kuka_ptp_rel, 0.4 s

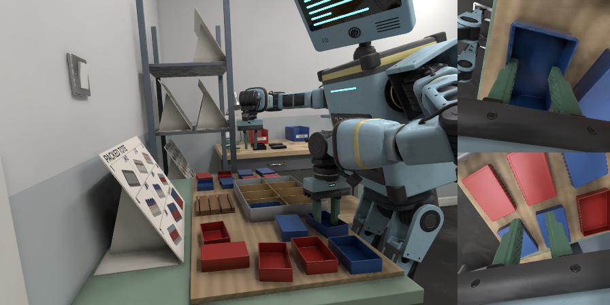R joints 102 56 -85 117 -90 93 -21, 413 -255 174, 0 0 -100, 99 -14 0, 29. L joints 76 63 -87 135 -115 83 -8, 302 255 33, 0 0 -100, 99 16 0, 40. Torso joints 489. Base. Camera 610 909 344, -8 -98 -16, -99 9 -5

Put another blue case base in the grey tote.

L: PTP_REL {A1 1.58, A2 0.69, A3 1.48, A4 1.66, A5 2.54, A6 1.79, A7 0.37}
L: GRIP(44.9)
